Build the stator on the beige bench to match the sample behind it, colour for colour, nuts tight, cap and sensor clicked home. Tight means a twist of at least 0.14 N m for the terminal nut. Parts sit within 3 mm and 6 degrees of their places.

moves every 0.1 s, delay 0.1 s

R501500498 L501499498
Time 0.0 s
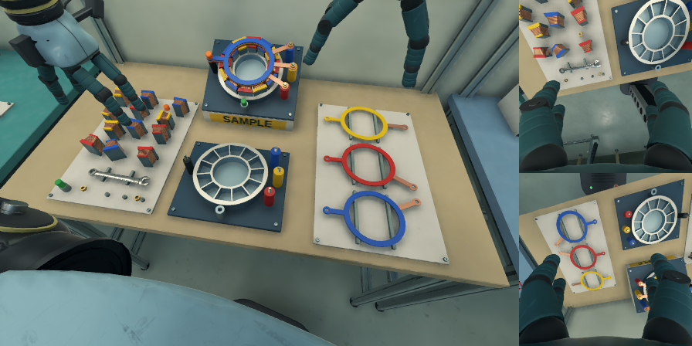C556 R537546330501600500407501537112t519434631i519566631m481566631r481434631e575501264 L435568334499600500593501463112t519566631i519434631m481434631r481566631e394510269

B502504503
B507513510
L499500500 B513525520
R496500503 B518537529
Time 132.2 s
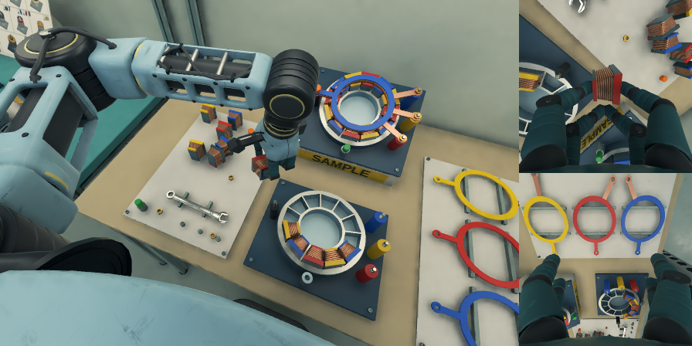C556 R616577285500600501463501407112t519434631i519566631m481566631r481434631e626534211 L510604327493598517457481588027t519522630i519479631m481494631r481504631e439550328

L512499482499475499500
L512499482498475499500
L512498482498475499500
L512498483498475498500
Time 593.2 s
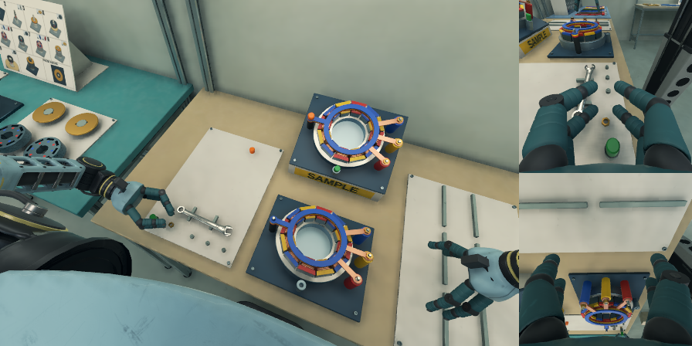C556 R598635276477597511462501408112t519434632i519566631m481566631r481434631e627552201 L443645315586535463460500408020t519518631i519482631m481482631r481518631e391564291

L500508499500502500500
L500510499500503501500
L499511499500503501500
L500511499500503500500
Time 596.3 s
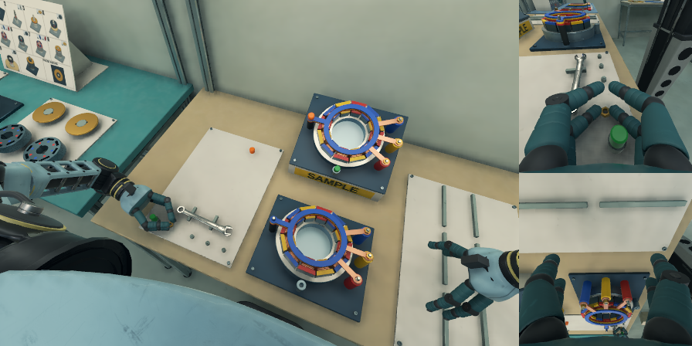C556 R598635276477597511462501408112t519434632i519566631m481566631r481434631e627552201 L442653315581535453450500413005t519511630i519491629m481487630r481513630e395574293

L500497499i500499500
L500496499
L500496499500499500500
L500496499i500499501m500502500
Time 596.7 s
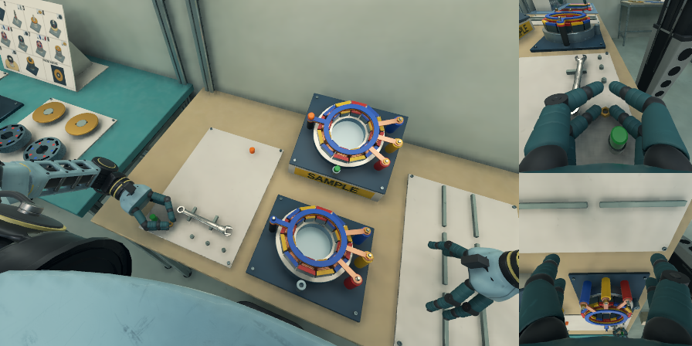C556 R598635276477597511462501408112t519434632i519566631m481566631r481434631e627552201 L442652315581535453450500413006t519512630i519490629m481487630r481513630e395573293

L500495499r500498500
L499495500500499500500
Lt500501500
hold
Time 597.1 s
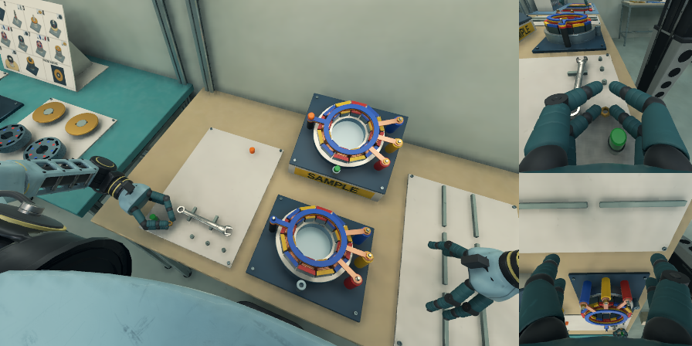C556 R598635276477597511462501408112t519434632i519566631m481566631r481434631e627552201 L442651315582535454451500413007t519512630i519489630m481487631r481513631e394572293

Lm500502499
hold
hold
L500497499
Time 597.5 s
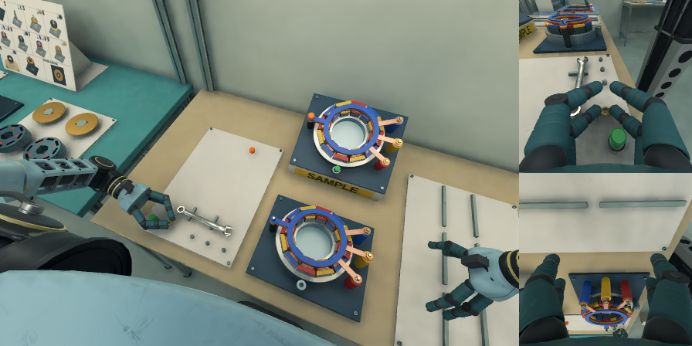C556 R598635276477597511462501408112t519434632i519566631m481566631r481434631e627552201 L442651315582535454451500413008t519513630i519489630m481487630r481513631e394572293

L501493499
L502489498
L503485497
L505481496
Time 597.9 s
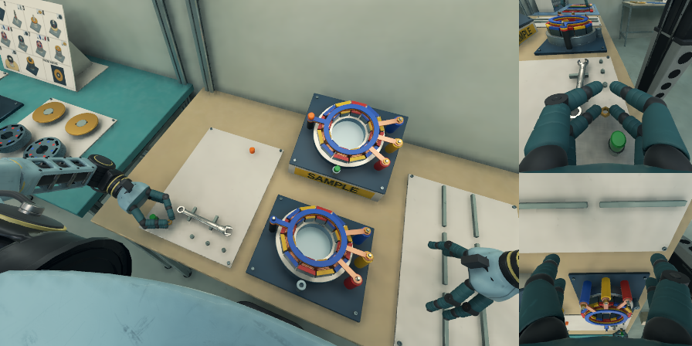C556 R598635276477597511462501408112t519434632i519566631m481566631r481434631e627552201 L443649315582535454451500413008t519513630i519489630m481487630r481513631e393570293

L507478496
L509478496
L512478496
L515479495
